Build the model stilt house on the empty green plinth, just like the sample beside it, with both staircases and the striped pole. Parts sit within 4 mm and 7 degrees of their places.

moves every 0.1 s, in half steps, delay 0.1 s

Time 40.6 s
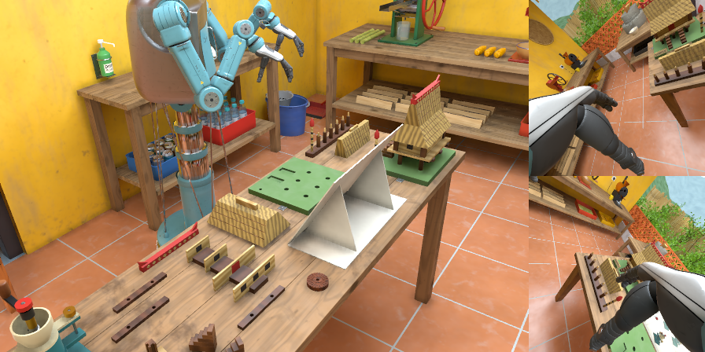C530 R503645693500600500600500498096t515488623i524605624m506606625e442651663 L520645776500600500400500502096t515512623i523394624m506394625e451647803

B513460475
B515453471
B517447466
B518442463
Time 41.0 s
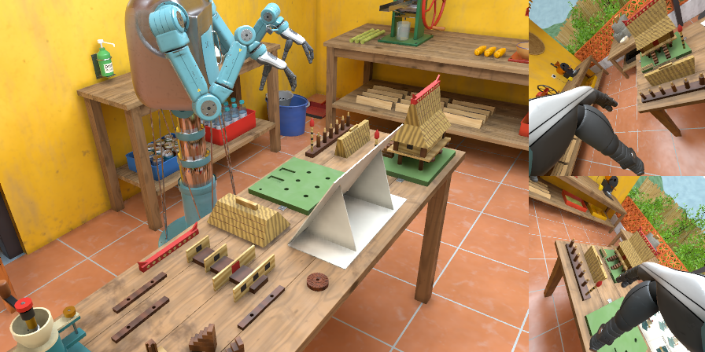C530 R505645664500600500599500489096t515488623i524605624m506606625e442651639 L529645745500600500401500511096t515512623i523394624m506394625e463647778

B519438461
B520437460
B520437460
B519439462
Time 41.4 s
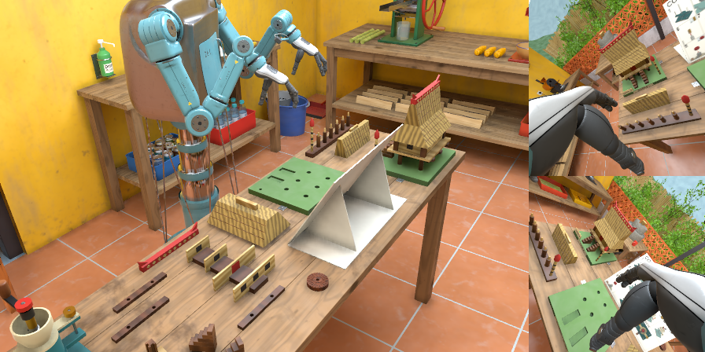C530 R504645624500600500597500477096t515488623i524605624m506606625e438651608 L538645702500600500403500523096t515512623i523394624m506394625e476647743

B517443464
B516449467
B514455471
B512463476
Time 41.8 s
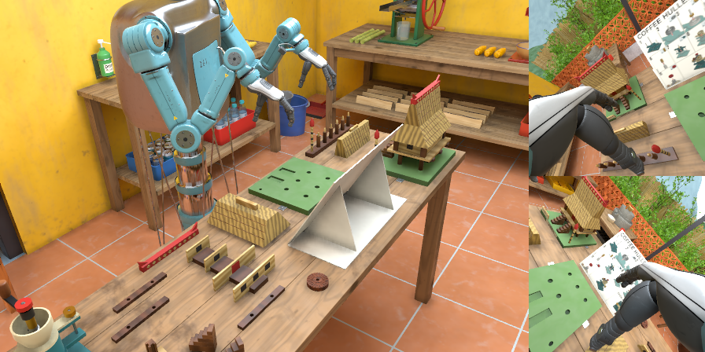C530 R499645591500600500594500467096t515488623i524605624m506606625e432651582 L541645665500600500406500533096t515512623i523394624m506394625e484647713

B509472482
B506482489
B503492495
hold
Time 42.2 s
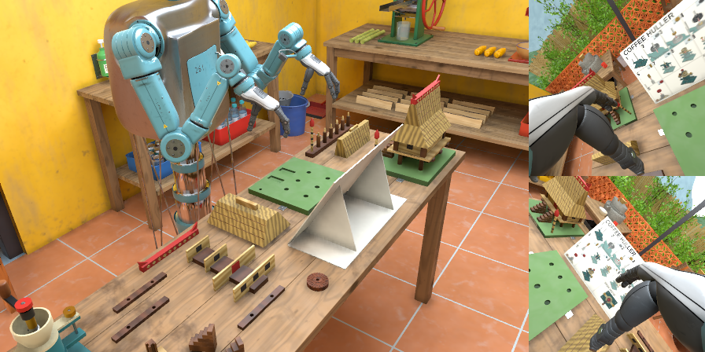C530 R496645578500600500593500464096t515488623i524605624m506606625e429651572 L541645650500600500407500537096t515512623i523394624m506394625e486647701

hold
hold
hold
R490506478500492500500t500501500i500496501m500498500e478498462 L497516516t500499500i500505501m500502500
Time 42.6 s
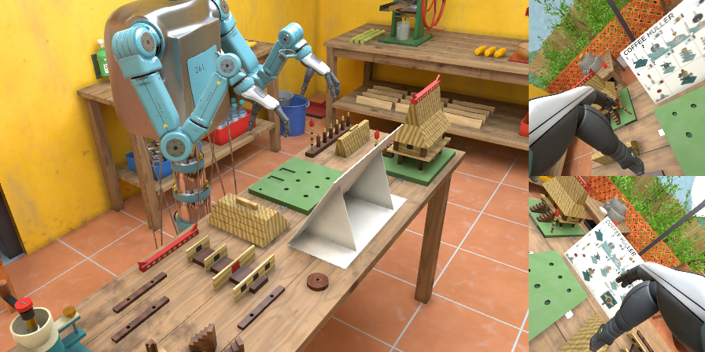C530 R497645579500600500593500464096t515488623i524605624m506606625e429651572 L541645651500600500407500537096t515512623i523394624m506394625e486647701

R475514455500482500500t500507501i500490501m500493500e455498435 L494532535t500493501i500510501m500507500
R458522436500474500500t500512501i500486501m500488500e425498432 L489548553t500488501i500514501m500512500
R448526426500468500500t500515501i500488500m500488500 L485558562t500485501i501512500m500512500
R441528421500466500500t500513500i500489500m500488500 L486564571500502500500t500487500i501511500m500512500
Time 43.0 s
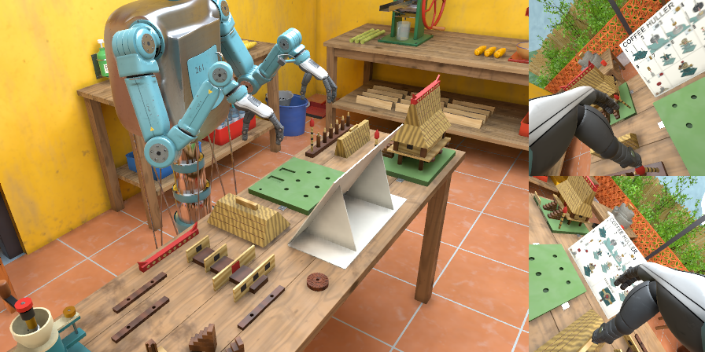C530 R489649567500600500598500480078t515500624i524591626m506595625e415650559 L539654661500600500407500537078t515500624i524409626m506405625e476650711

R439530422500464500500t500512500i500489500m500488500 L488564569t500488500i500511500m500512500
R434530423500464500500t500506500i500496500m500489500 L490560555t500487500i500512500m500512500
R430530427500464500500t500506500i500496500m500495500e393470471 L491554539t500487500i500511500m500512500
R425528430500466500500t500503500e402468483 L494546523t500490500i500511500m500512500
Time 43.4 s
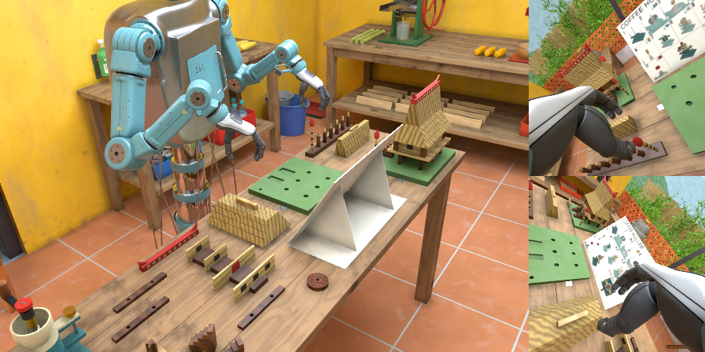C530 R475655551500600500600500506056t515511624i524582626m506582625e391645550 L537667673500600500407500538048t515485625i524424626m506420625e464650722

R422526436500466500500t501515499i499492499m500495499e409464488 L498536510t500491500i500506500m500511500
R419526439500466500500t500501500i500499500m500499500e418462494 L500520502t500498500i500504500m500505500
R419526443500466502500m500499500e429464500 Lt500497500m500503500
R423524452500468502500e445470502 L500500500t500498499i500503499m500502499
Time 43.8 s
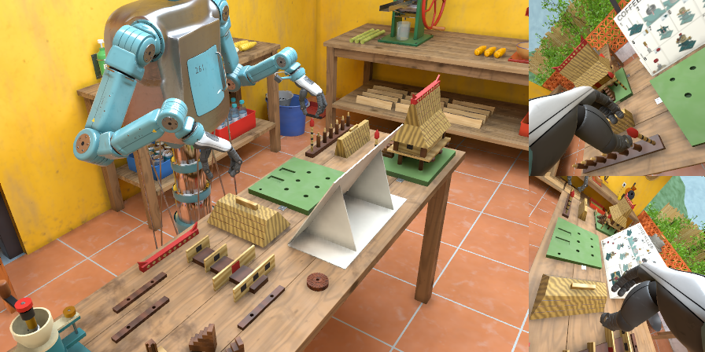C530 R459661538500600500595500530049t515516624i524579626m506580625e373638549 L536672674500600500407500537033t515478625i524430626m506430625e461650724

R432522462500472502500 Lt501490498i499506499m500506499
R448516473500478502500 Lt500499500i500501500m500501500
R462510483500484500500 Li500498501m500499501
R481504493
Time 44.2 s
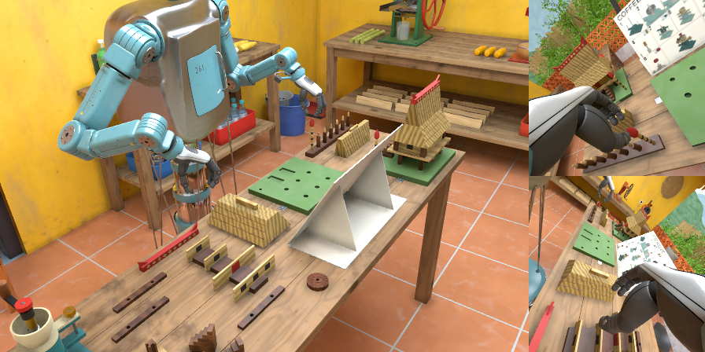C530 R447664532500600500589500546051t515513624i524580626m506580625e366634550 L537672674500600500407500537027t515474624i524433625m506432625e461650724

R494502497 Li500498500
hold
hold
hold
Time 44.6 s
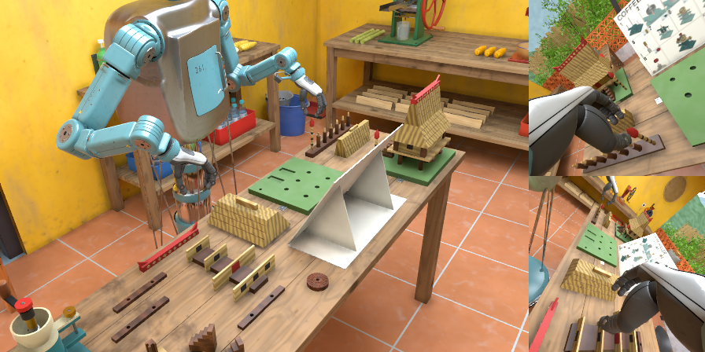C530 R446664532500600500588500547051t515513624i524580626m506580625e366634550 L537672674500600500407500537029t515475624i524431625m506431626e461650724

L504524501500502500500
L506548501t500497500i500503500m500503500
L504552501t500492500i500508500m500506500
L502540500t500490500i500510500
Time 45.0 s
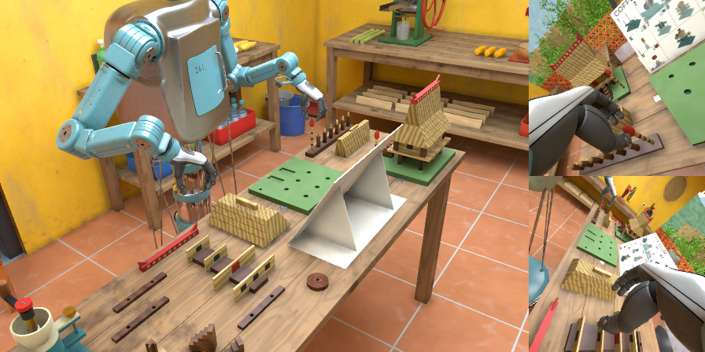C530 R446664532500600500589500547051t515513624i524580626m506580625e366634550 L537679674500600500408500538023t515473624i524434626m506434626e459651724

L500522500t500496500i500506500m500506500
L500508500t500496500i500504500m500505500
Lt500499499i500501499m500501499
Lt500494498i499503499m500501498
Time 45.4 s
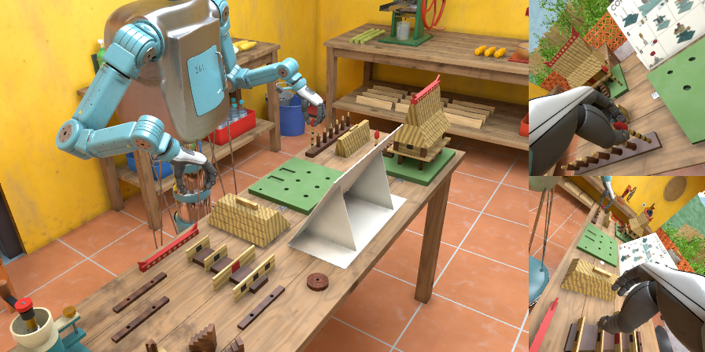C530 R446664532500600500589500547051t515513624i524580626m506580625e366634550 L538682674500600500408500538013t515468624i524440625m506439625e458651724

Lt501492497i499503498m500502498
Lm500503499
Li500504499m500504499
hold
Lt500494499
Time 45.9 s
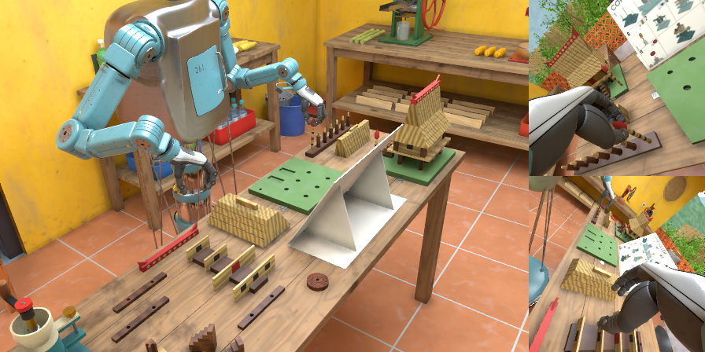C530 R446664532500600500589500547051t515513624i524580626m506580625e366634550 L538682674500600500408500538011t516466623i524441625m506439625e458651724

L500486498
L498460498
L485448479500508500500
L464456449500522500500t501492498i499504499m500504499
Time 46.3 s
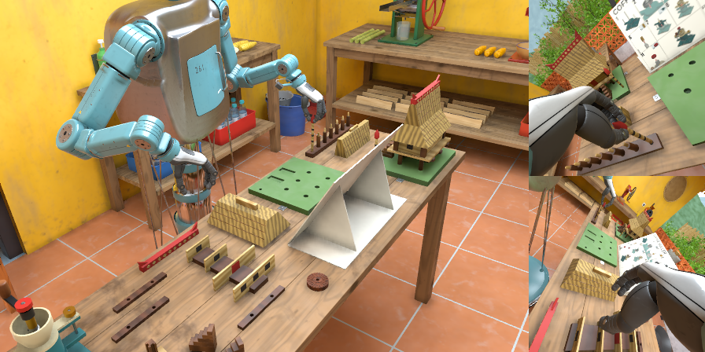C530 R446664532500600500589500547051t515513624i524580626m506580625e366634550 L536675673500600500408500540011t515466624i524441625m506439625e460651724

L448472426500532500500
L442486417500536500500
L438494414500536500500
L436498416500538500500m500505498
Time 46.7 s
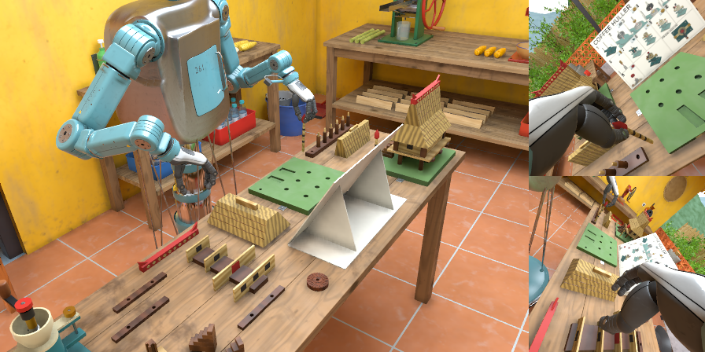C530 R446664532500600500589500547051t515513624i524580626m506580625e366634550 L525672656500600500421500561010t515466624i524441625m506439625e461652720

L436498414500538502500
L438500412500538502500t501490497i499505498
L440500412500536502500t501489496i499506498m500506497
L440500414498536500500t501488496
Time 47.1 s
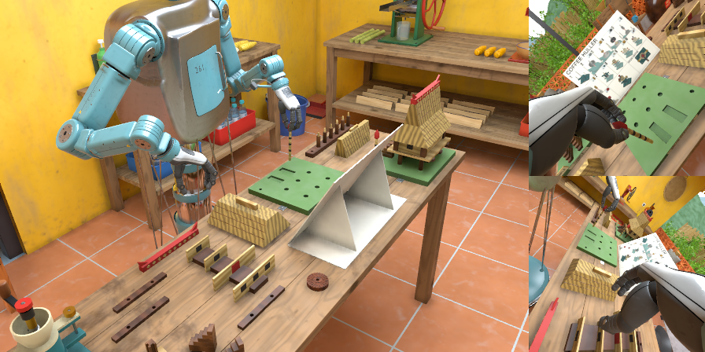C530 R446664532500600500589500547051t515513624i524580626m506580625e366634550 L511671638500600501440499580010t515466624i524442625m506440625e463653713

L440498416498538500500t501493498i499504499m500504498
L439496418498538502500
L439494418500538502500t501491497m500505498e532496455
L442494417500536500500t501492498m500504499e552490458
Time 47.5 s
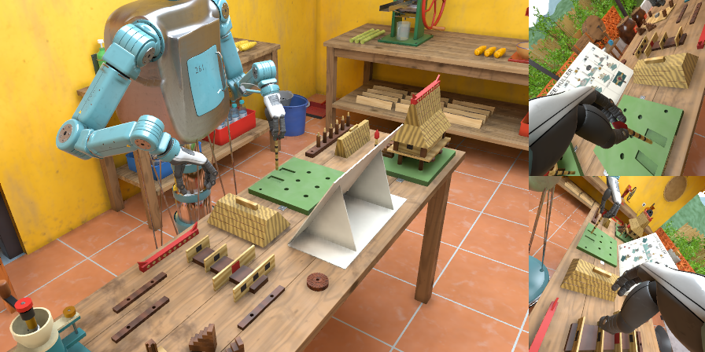C530 R446664532500600500589500547051t515513624i524580626m506580625e366634550 L499671621500600500464500593010t515466624i524442625m507439625e467654703

L445500419500534500500e561484464
L448512426498530502500t501491497i499505498m499505498e553484467
L461522446498524502500t501489496m499506497e527490474
L479528472t501488496i499506498e504498489
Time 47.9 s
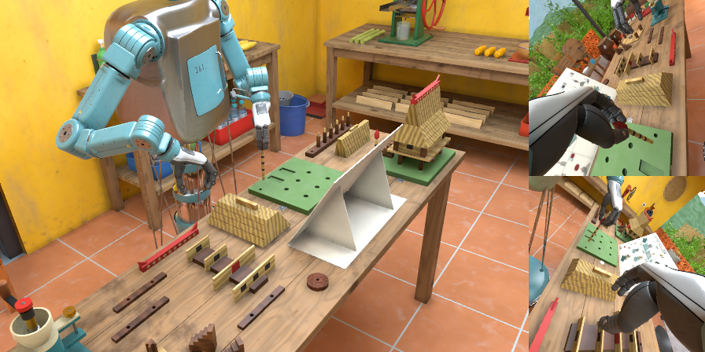C530 R446664532500600500589500547051t515513624i524580626m506580625e366634550 L488673606501600500485500599010t516466624i524442625m506440625e477651696

L494524491
Lt501493498i499504499m500504499
L500504500
hold
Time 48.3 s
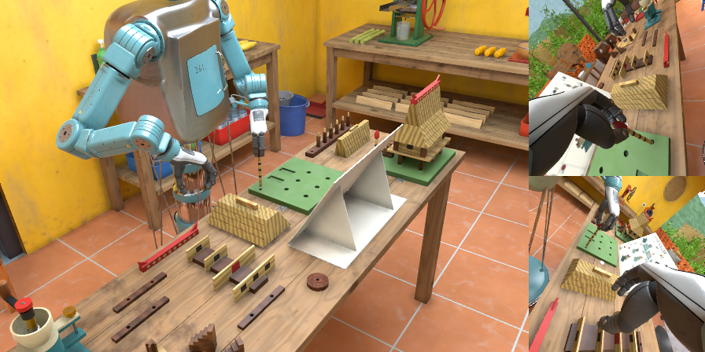C530 R446664532500600500589500547051t515513624i524580626m506580625e366634550 L487676605500600500486500599010t516466624i524442625m506439625e476651696

hold
L500500500496500499500
L498502502494500497500
L495502503494500497500
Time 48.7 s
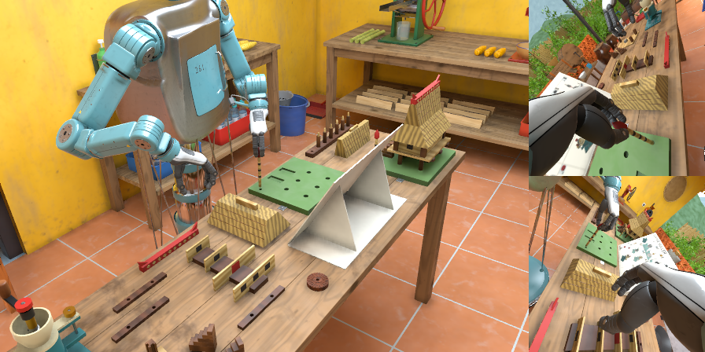C530 R446664532500600500589500547051t515513624i524580626m506580625e366634550 L487676605501600498486502599010t516466624i524442625m506439625e476651697

L496502501494500497500
L498502502
hold
hold
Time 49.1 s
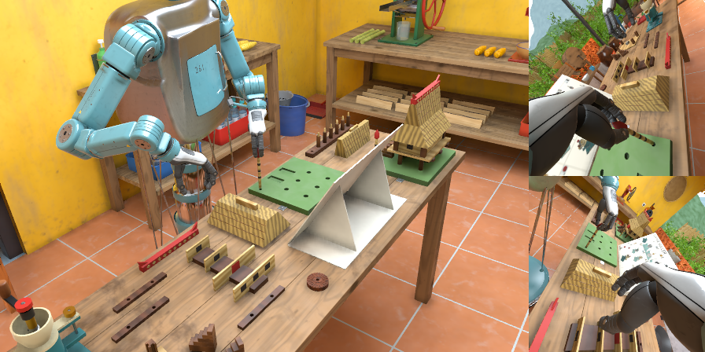C530 R446664532500600500589500547051t515513624i524580626m506580625e366634550 L486676605502600495486505599010t516466624i524442625m506439625e474652699

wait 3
L500502500500500498500
L500506500
L500510500
L500512502
L500512502
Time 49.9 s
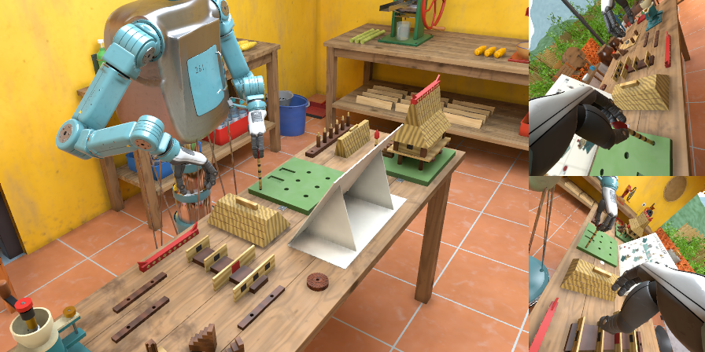C530 R446664532500600500589500547051t515513624i524580626m506580625e366634550 L487678605503600495486505599010t516466624i524442625m506439625e474652699

L500512500
L500512500
L500512500
L498512500
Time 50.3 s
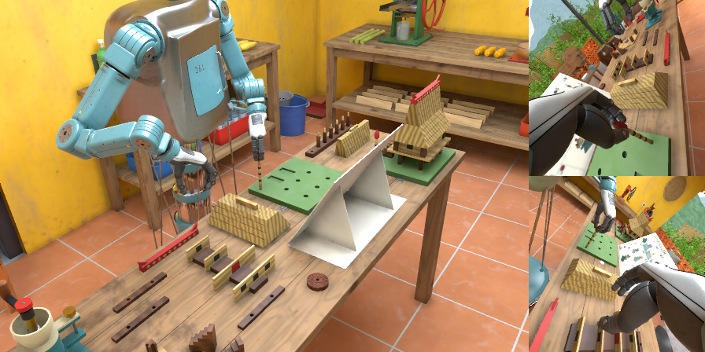C530 R446664532500600500589500547051t515513624i524580626m506580625e366634550 L487680605503600495486505599010t516466624i524442625m506439625e473652700

L498512500
L500508498t500493498
hold
L500500500t500491498m500505498
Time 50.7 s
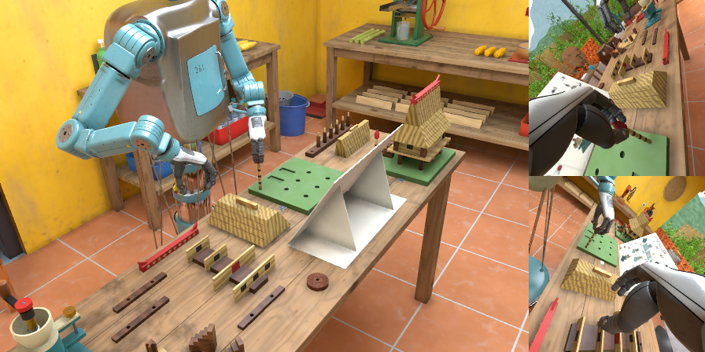C530 R446664532500600500589500547051t515513624i524580626m506580625e366634550 L486682605503600495486505599010t516466624i524442625m506440625e473652700

L500500502i499505498
hold
Lt500491497
hold
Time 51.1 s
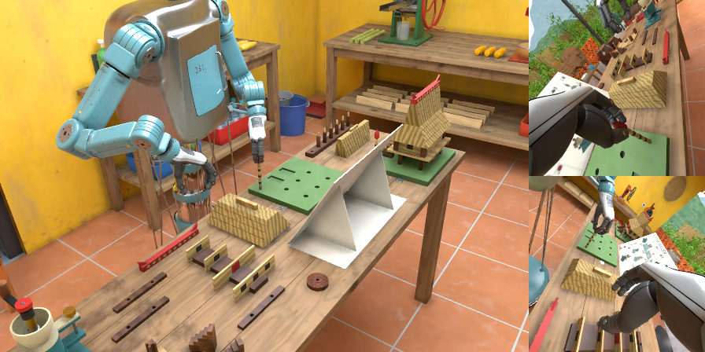C530 R446664532500600500589500547051t515513624i524580626m506580625e366634550 L486682605503600495486505599010t515466624i524442625m506440625e473652700

hold
L500502500t500494498i499503499m500504498
Lt500499500i500501500m500501500
Lt500501500i500499500m500499500
Lt500501500i500498500m500498500
Lt500502500i500498500m500498500
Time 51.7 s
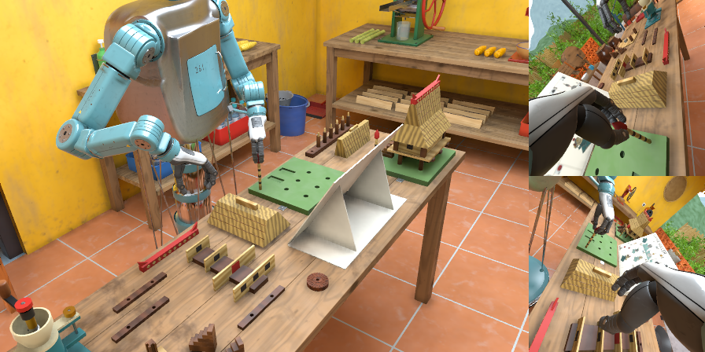C530 R446664532500600500589500547051t515513624i524580626m506580625e366634550 L486682605503600495486505599013t515467624i524441625m506438625e473652700

L500496500t500502500i500497500m500497500
L502472500t500506500i500493500m500494500
L507448505t500507500i500492500m500494500
L522444526500498500500
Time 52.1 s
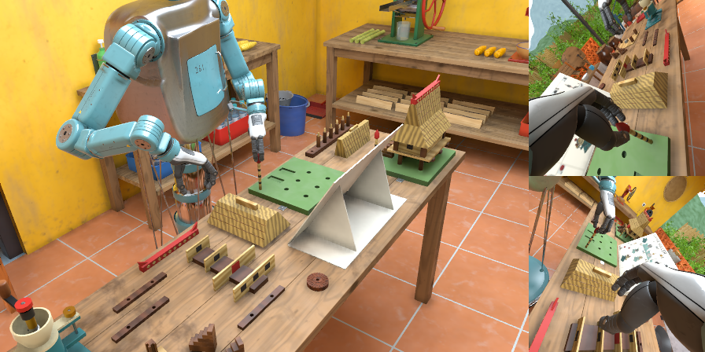C530 R446664532500600500589500547051t515513624i524580626m506580625e366634550 L487677605503600495486505599024t515473624i524434625m506432625e474652700

L540456552502494500500
L554476572502492502500
L560494584502492502500i500499500
L562508586502492502500
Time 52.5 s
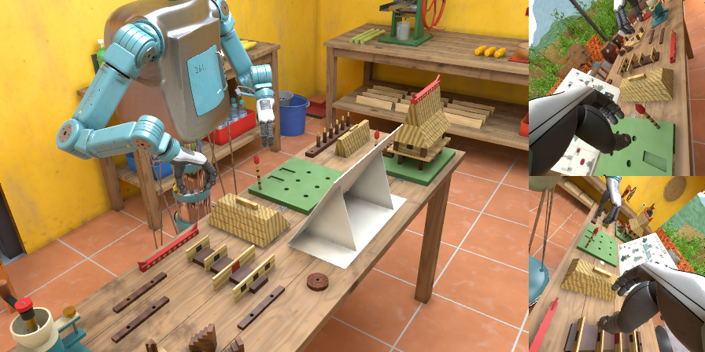C530 R446664532500600500589500547051t515513624i524580626m506580625e366634550 L497671619503600496481504598029t515475624i524431625m506431626e479649711

L562514588502492500500
L562518588502492500500
L562520588502492500500
L562524588502492502500
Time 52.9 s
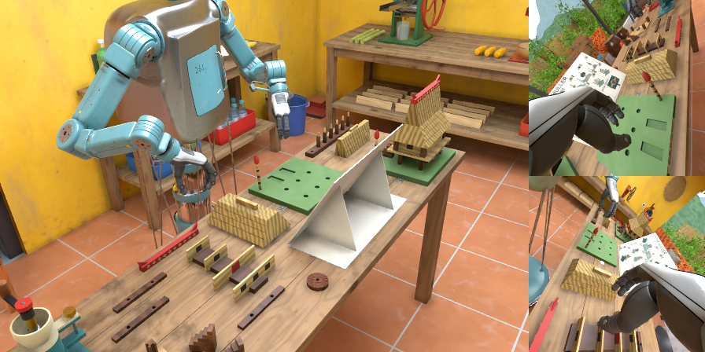C530 R446664532500600500589500547051t515513624i524580626m506580625e366634550 L510674637502600497476503597030t515475624i524431625m506431626e480642728

L560526586502492502500
L561528582502492500500
L561530580502492500500
L561532582502492500500e495470542
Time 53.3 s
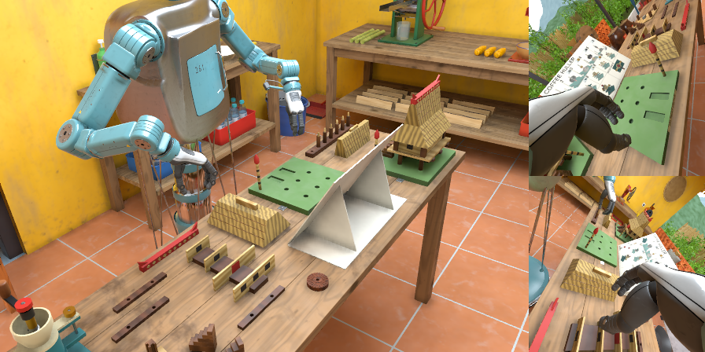C530 R446664532500600500589500546051t515513624i524580626m506580625e366634550 L523680655501600498470502595030t515475624i524431625m506431626e481634741

L560532584502492500500
L558534583502492500500
L559536581502492500500
L554538576502492502500
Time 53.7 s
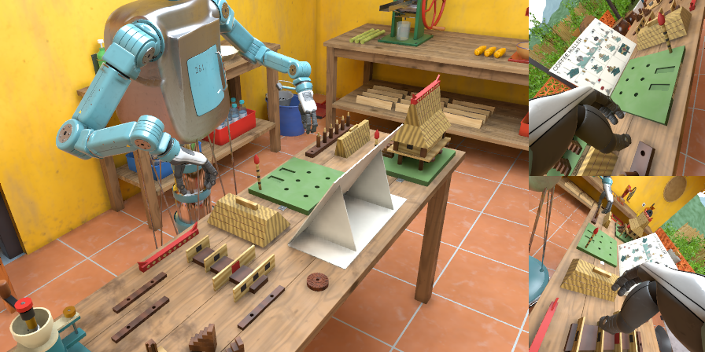C530 R446664532500600500589500546051t515513624i524580626m506580625e366634550 L535687672501600499465501594030t515475624i524431625m506431626e480628747

L547534569
L536526551502496500500
L524516535
L511508518500498500500
